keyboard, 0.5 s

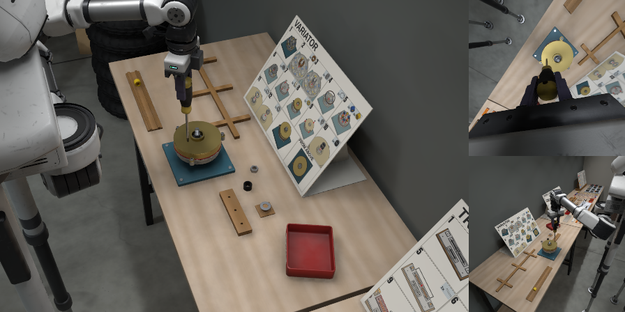R -97 870 1058, 0 100 0, 27 0 96, 31. Base. Camera 1982, 2 72 70, 100 -3 0

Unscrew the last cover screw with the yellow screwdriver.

> d14 f2 s28 e62 x31
